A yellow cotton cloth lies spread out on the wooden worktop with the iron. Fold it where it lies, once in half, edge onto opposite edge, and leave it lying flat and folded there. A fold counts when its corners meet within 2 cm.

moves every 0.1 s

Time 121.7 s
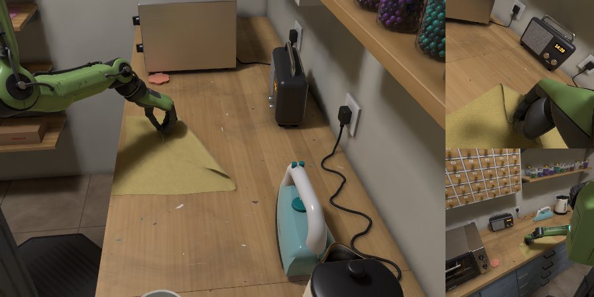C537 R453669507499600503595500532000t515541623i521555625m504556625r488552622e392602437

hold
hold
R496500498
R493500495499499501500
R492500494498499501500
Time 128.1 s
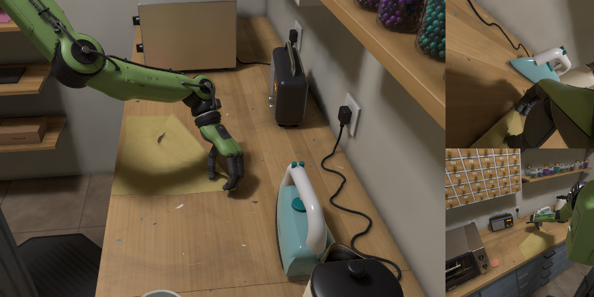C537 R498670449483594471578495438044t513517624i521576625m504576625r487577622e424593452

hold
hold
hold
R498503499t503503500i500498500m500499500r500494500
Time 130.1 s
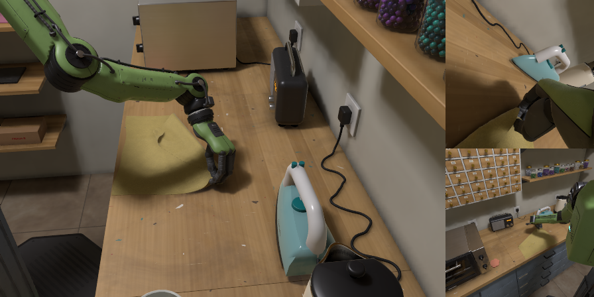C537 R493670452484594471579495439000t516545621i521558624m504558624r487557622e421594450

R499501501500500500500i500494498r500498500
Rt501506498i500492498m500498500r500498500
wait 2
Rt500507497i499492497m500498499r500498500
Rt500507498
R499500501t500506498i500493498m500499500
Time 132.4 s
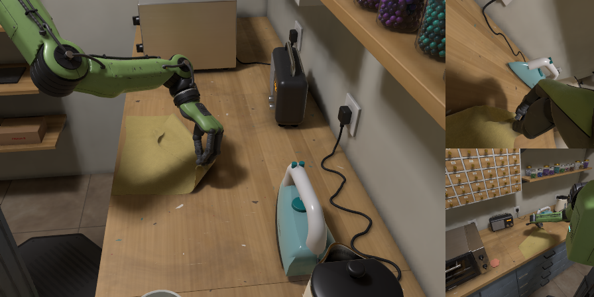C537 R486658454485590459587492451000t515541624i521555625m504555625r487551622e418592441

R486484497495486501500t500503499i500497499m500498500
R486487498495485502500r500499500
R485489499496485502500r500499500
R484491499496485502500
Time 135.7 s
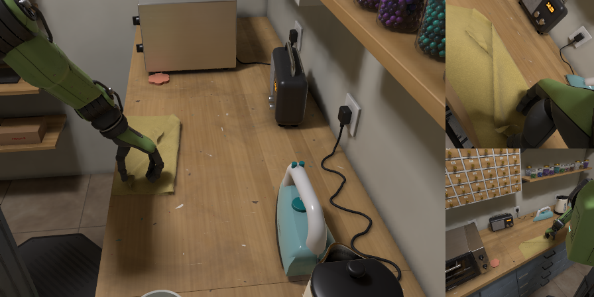C537 R446668450488597477591520537048t515515624i521578625m504578625r487577622e412557409

R501500502502503500500r500504500
R501500502502503500500
R500500503502503500500
R500500503502502500500
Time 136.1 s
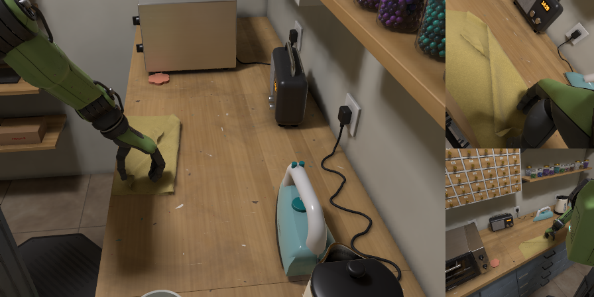C537 R446668451487597481592519534052t515513624i521580626m504580625r487581622e412557409

R500500504501502500500
R500499503501502500500
R500500503501502500500
R500500503501502500500
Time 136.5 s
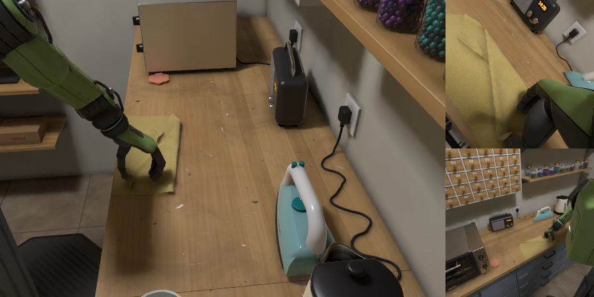C537 R446668452487598484593518532052t515513624i521580626m504580625r487581622e412558409

R501500503501502499500
R501500504501502499500
R500500503501502500500
hold
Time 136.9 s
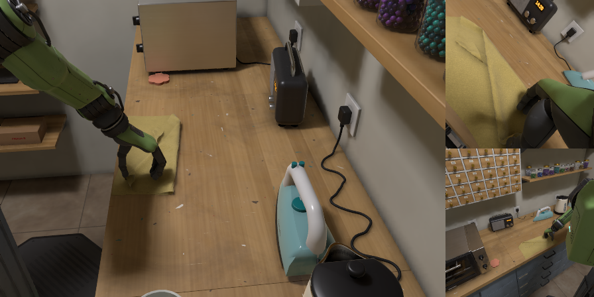C537 R446668454487598485594517529052t515513624i521580626m504580625r487581622e411559409

hold
R500500501
R499500500
R495499498499501501500
R491499495498502501500
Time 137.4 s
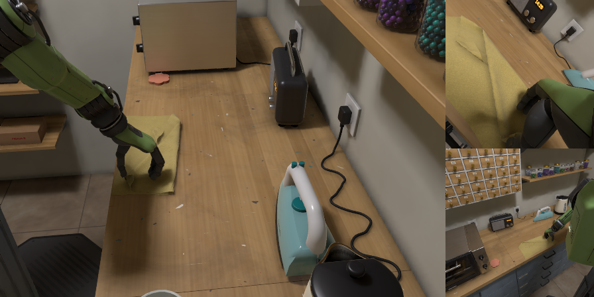C537 R445667453486598485594517528052t515513624i521580626m504580625r487581622e411559409

R486499492498503502500
R482499490497503503500
R481499489497503503500
R481499488496504503500
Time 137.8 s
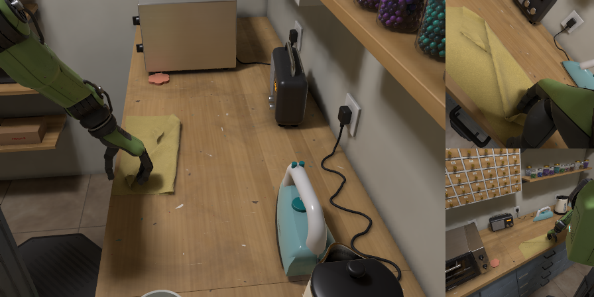C537 R437667449482597482595522522052t515513624i521580626m504580625r487581622e410557408

R480499488495505502500
R480499488494506501500
R481499490494509500500
R482499490496512500500
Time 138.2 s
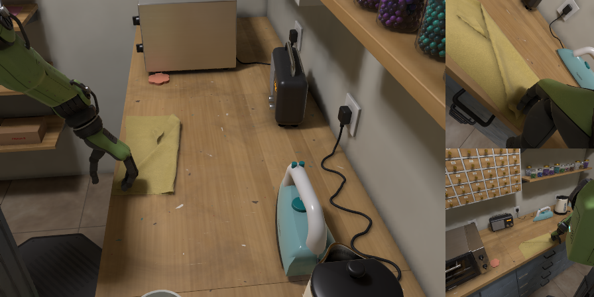C537 R429667444478595476597524509052t515513624i521580626m504580625r487581622e405558406

R485498492497511500500
R488497493496509499500
R493493498497512497500
R499488502499514495500
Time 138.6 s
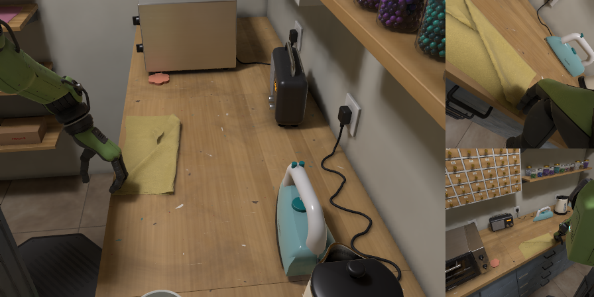C537 R425664442477594477597522491052t515513624i521580626m504580625r487581622e401560405

R506483507499511494500
R511481510499507494500
R508487507499503496500
R503495503
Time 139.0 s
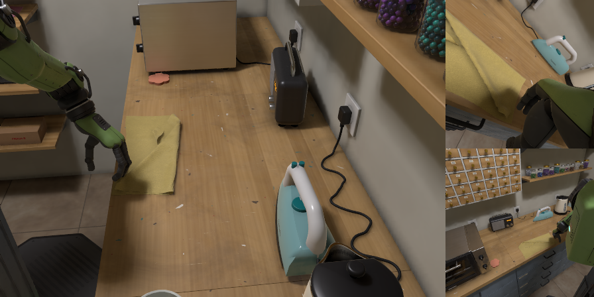C537 R429658445482596477597515483052t515513624i521580626m504580625r487581622e406557406

hold
hold
R503496510500497499500t500504500i500496500m500496500r500496500
R507491521501494499500t500505500i500498500m500499500
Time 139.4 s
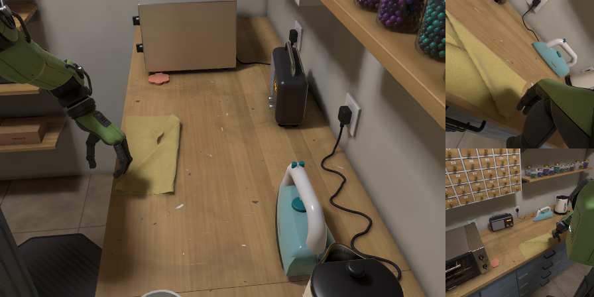C537 R430657448483596477598514485048t515515624i521578626m504578625r487579622e406558406

R511489532502491498500t500503500i500497500m500497500
R514490540503489498500t500505500i500497500
R516493545504487498500t501510499i500494499m500497500
R517495546505485498500t500499500i500499500m500499500
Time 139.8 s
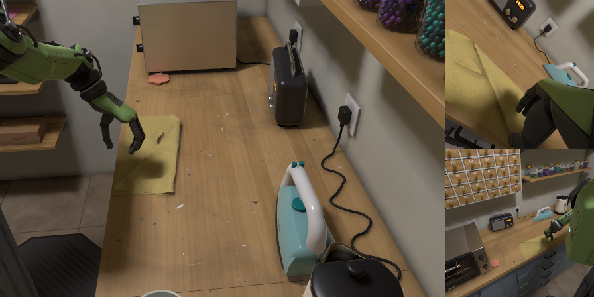C537 R436654465489597479599512503037t516523624i521574625m504575625r487577622e405565409

R518498546505485498500i500502500
R518501546505486497500m500501500
R518503545505486497500t500498500i500501500
R517504544505485497500
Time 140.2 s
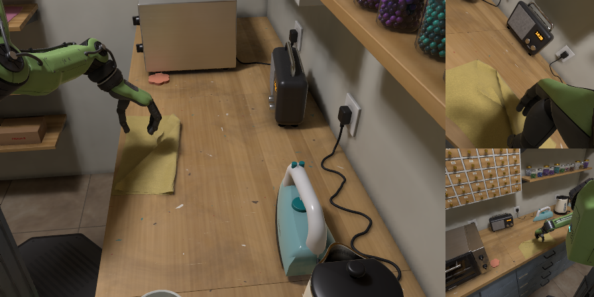C537 R444654485496599485596507525044t515517624i521576625m504576625r487577622e400581417

R515507543505485497500
R514511541504486497500
R512513536504488497500
R509513530503490497500
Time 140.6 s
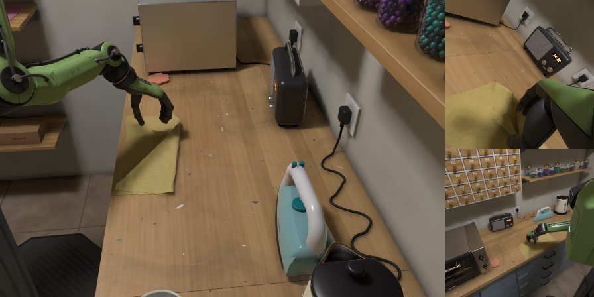C537 R449659502503599490590501544044t515517624i521576625m504576625r487577622e394595429

R506511522502492498500
R504509515502494498500
R502505507
hold
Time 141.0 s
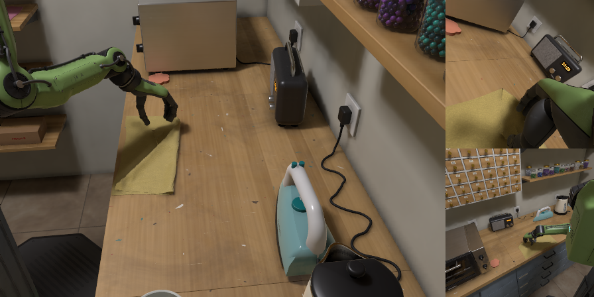C537 R451662507506600492587499550044t515517624i521576625m504576625r487577622e392601435

R500499500
hold
R500501499
R501509496501501500500
R502516493502502501500
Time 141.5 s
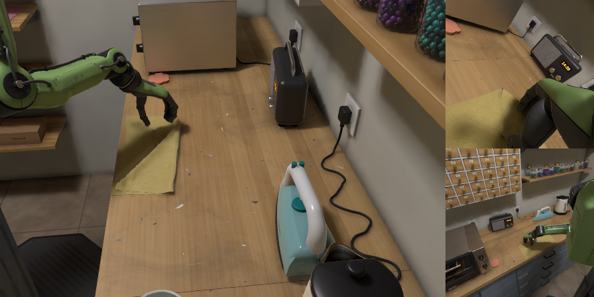C537 R451664507506600493587499550044t515517624i521576625m504576625r487577622e391600434

R501517493
R500514496501500501500t500503500i500497500m500497500r500497500
R499508498501500500500t500505500m500499500
R498502499501500500500t500503500i500497500m500497500r500497500
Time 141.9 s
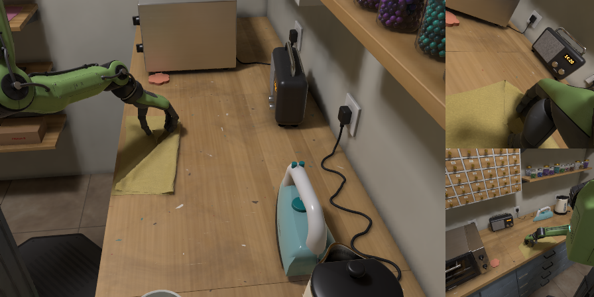C537 R451670505504600495587499549039t515520624i521574625m504575625r487575622e390601435

R497500499t500502500m500499500r500494500
R497499499t500507499i500496499m500497499r500494500
R497499498501500500500t500504500i500495500m500495500r500496500
R498500498t500503500r500496500
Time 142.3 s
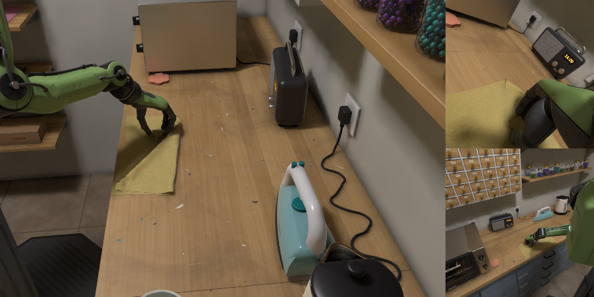C537 R450670504504600496587499549030t515525624i521570625m504571625r487569622e390600433

R497500499t500502501i500497501m500496501
R497500499t500503500i500495500m500496500r500495500
R497500499501501501500t500504500i500495500m500495500
R497500498t500504500i500494500m500495500r500495500
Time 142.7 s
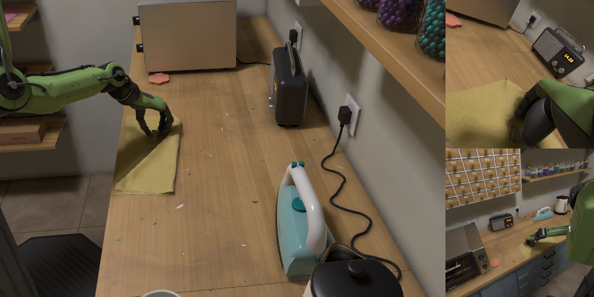C537 R449670504503600497588499548022t515528624i521564625m504566625r487564622e389600432

R497500498t500504500m500495500
R497500499t500504500i500494500m500495500r500495500
R497500499t499504500m500495500
R497500498501500500500t499504500i500494500m500495500r500494500
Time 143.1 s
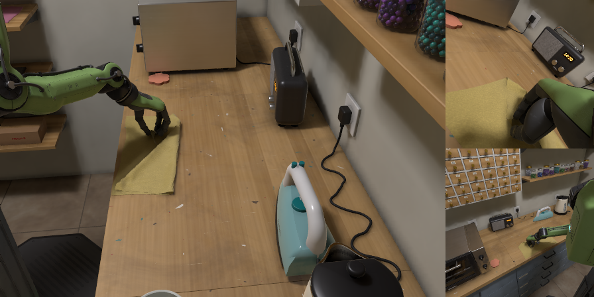C537 R448670503503600497588499548011t515533624i521558626m504559625r487558622e389599431

R497500498t500504500i500494500m500495500r500494500
R497500499t500504500i500494500m500495500r500494500
R498500500500500500500t500505500i500493499m500495500r500494500
R499500500t500505500i500494498m500495500r500494500
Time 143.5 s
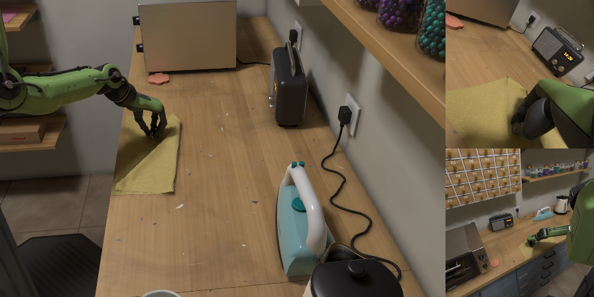C537 R447670502502600498588499548000t515538624i521551626m504553626r487551622e388598430

Rt500505500m500494500
Rt500506500i500497499
Rt500507499m500496499
Rt500508499
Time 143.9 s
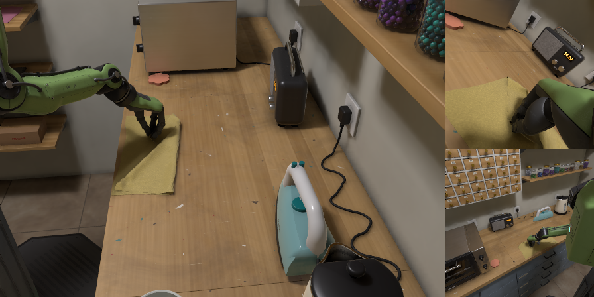C537 R447670502502600498588499548000t515539626i521550625m504550627r487547622e388598430

Rt501510497m500495498
R500499500t501516494i499492497m501493496
R500497501t502518493i499490496m501492496
R501494501
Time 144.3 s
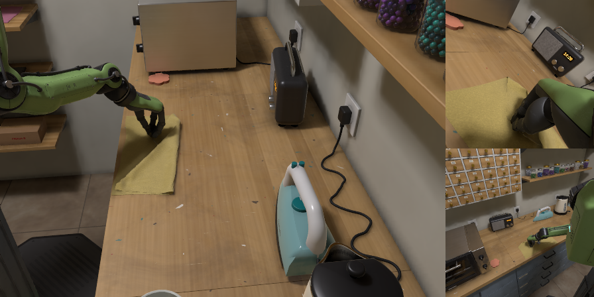C537 R447669502502600498588499548000t516542625i522550626m504549627r487547622e389598430

R502491501499500499500t501515494i498491496
R502489501498500499500m501493497
R502489502498500499500t501515495i498492497
R502491502t501515495
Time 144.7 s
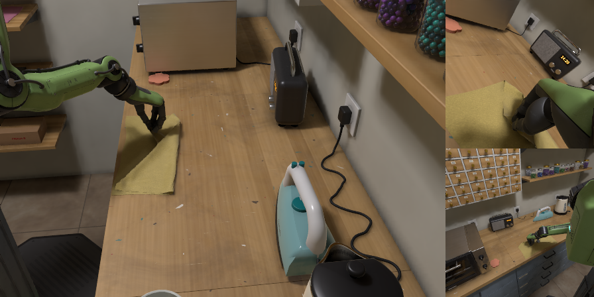C537 R448665503503600496588499548000t516542625i521550626m504549627r487547622e390597430

hold
hold
Rt501514495
hold
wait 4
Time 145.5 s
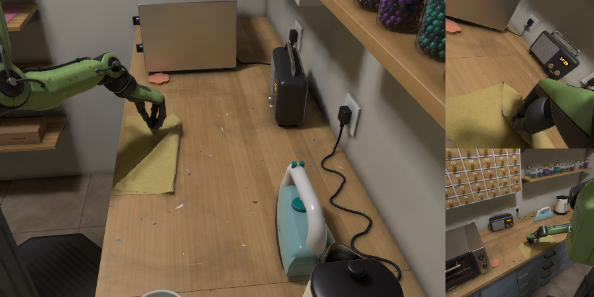C537 R448664503504600496588499548000t516542625i521550626m504549627r487547622e391597429

R497497505501503501500
R494494509502506503500
R492492512503509504500
R491492513504509504500
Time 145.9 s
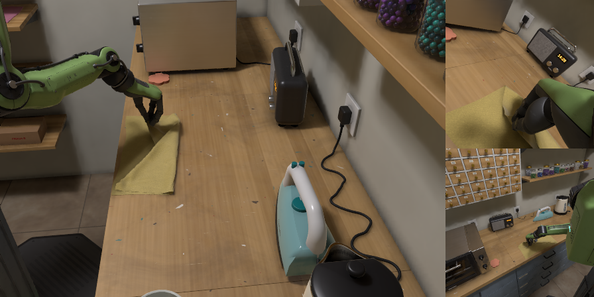C537 R446661507499600500592501539000t516542625i521550626m504549627r487547622e389599432

R491493513504510505500
R491494512504510505500
R492495511504509505500
R492496511503509505500
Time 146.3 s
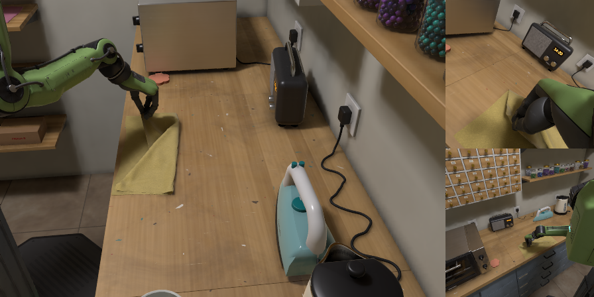C537 R442659512492600506596506526000t516542625i521550626m504549627r487547622e387603436

R492499511503510506500
R492501511503510506500
R493503510502509506500
R493504509501509506500
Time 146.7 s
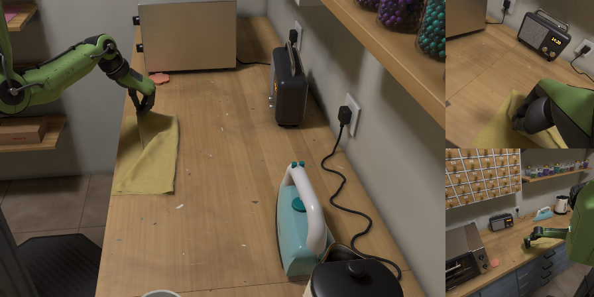C537 R438659517485598511598514513000t516542625i521550626m504549627r487547622e384607443

R494505509501509506500
R494506509501510507500
R494507509501509506500
R495507508500509506500
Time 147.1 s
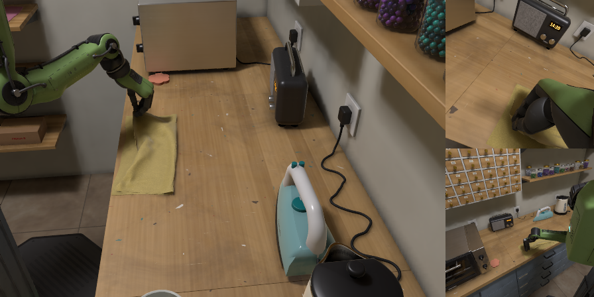C537 R435662521477596515597523499000t516542625i521550626m504549627r487547622e382610449

R496507507500508505500
R496508506500507505500
R496508505499506505500
R497508504499506504500
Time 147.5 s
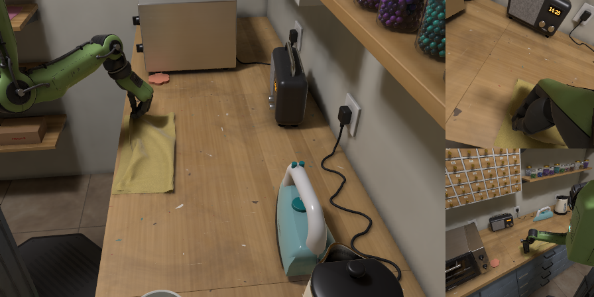C537 R434665523472594517595531489000t516542625i521550626m504549627r487547622e381612455

R498507503499505503500
R498506502499504503500
R499503501
hold
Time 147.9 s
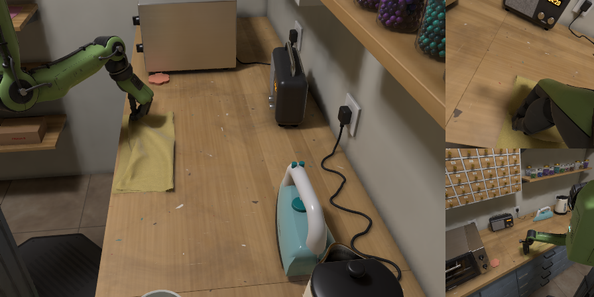C537 R433667524469593518593534484000t516542625i521550626m504549627r487547622e381613458

hold
R495500499500500501500
R492500498t500513495i499492497m500495497
R493499497503498498500t500504498i500501500m499503499r499508501
R497499498505495495500t499485500i501517502m499519500r498523502
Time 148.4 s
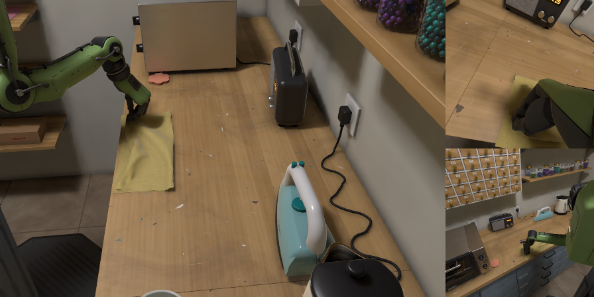C537 R431667523469593519593533486000t516542625i522551626m504549626r487549622e379612456

R500499498505494494500t500477500i500526500m500531501r500529500
R500499498505493494500t500474500i500525500m501522499r501520499
R500499498504493494500i499517497m501512498r502508498
R500499499503493495500m500505498r501506499
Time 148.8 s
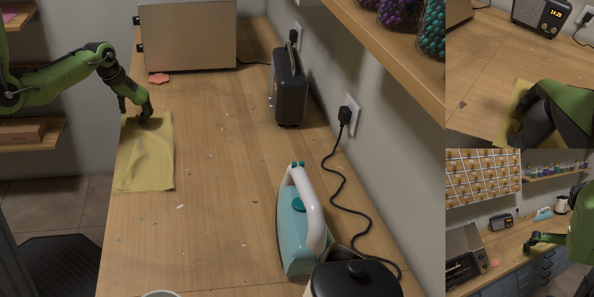C537 R431667522476594523597526497045t515516625i521577626m504577626r487576622e377611450

R500500498502493495500
R501500497501493495500r500504500
R501500497501494496500
R501500498500494496500
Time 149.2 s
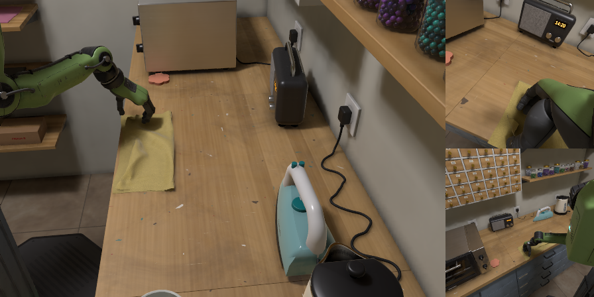C537 R432667521480595523598519508051t515514625i521580626m504580625r488581622e376609446

R501501497500494496500
R501501497499494497500
R501501497499495497500
R501501497499495497500
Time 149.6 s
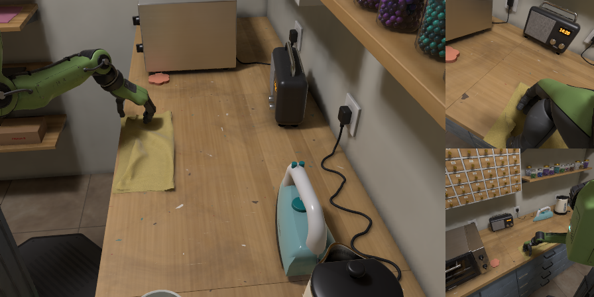C537 R432667520482596520598514516052t515513625i521580626m504580625r488581622e376608444

R501501496499495497500
R501501497499496498500
R501501497499496498500
R501501497499496498500
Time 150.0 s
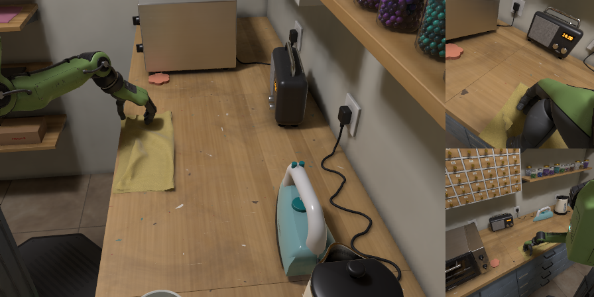C537 R433668519485597518597511523052t515513625i521580626m504580625r488581622e377607442

hold
hold
R500500500
hold
R499500500500499500500t500502500i500498500m500498500r500498500
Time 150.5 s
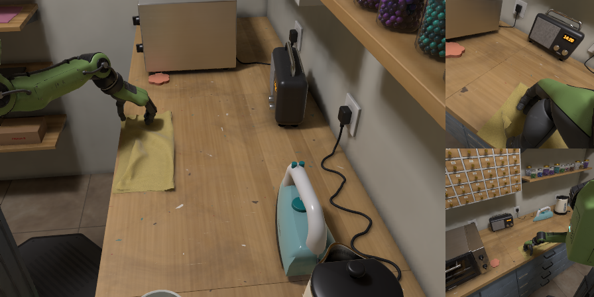C537 R433668518486598517596510525051t515514625i521580626m504580625r488581622e377607441

R498499503500496498500t500506499i500497499m500499500
R495498506500492497500t500504500i500497500m500497500r500497500
R493498509501488495500m500499500r500496500
R491499512501486493500t500507499i500496500m500498500r500495500
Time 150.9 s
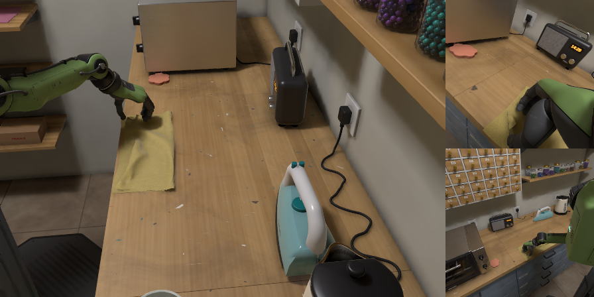C537 R431667521489598516593504538044t515518624i521577625m504578625r488576622e375607442

R491501513500486494500t500503500i500496500m500496500
R492503512500488494500
R494505509500492496500t500502500i500498500m500499500
R497506504500496498500t501509499i500495500m500499500r500499500
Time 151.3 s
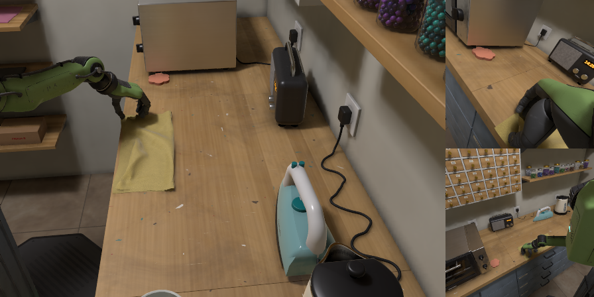C537 R428669525494599514586498551036t515523624i521573625m504575625r488574622e370608444

R499505502t500501500i500499500
R500503501t500497500m500498500
R500502500
hold
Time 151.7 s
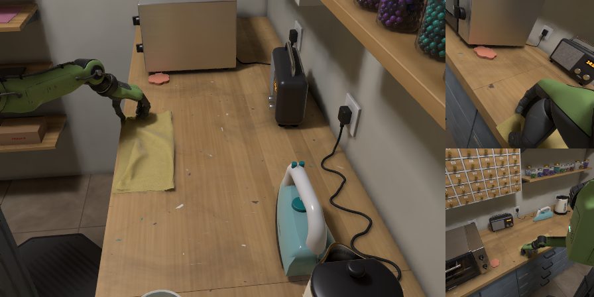C537 R428670525495599514586497552035t515522624i521572625m504573625r488573622e370609445

hold
hold
R500499499t500501500i500499500r500494500
R501499499t500506499i500496499m500499500
R501499499t500504500i500495500m500496500r500496500
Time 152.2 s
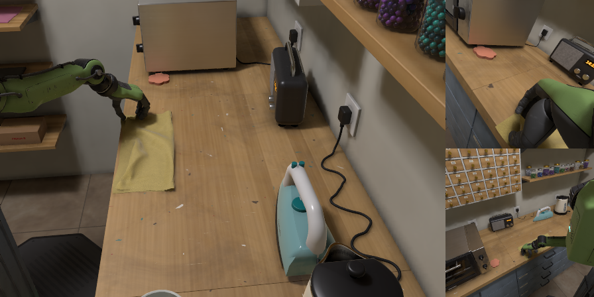C537 R428670525495599514586497551031t515525624i521570625m504572625r488568622e370608445

R501500499499500500500m500496500r500497500
R502500498t500502501i500497501m500496501
Ri500495500m500496500r500496500
R501500499t500503500i500495500m500495500
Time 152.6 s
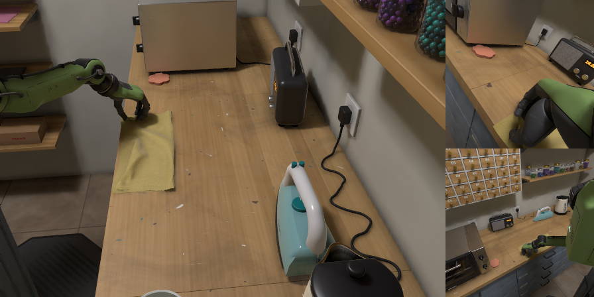C537 R429670524495599513586498551023t515527624i521564626m504567625r488564622e371608445

R501500499t500505500i500494500m500495500r500495500
R502500499m500495500
R502500499500500500500t500504500i500495500m500495500r500495500
R502499499t499504500m500495500
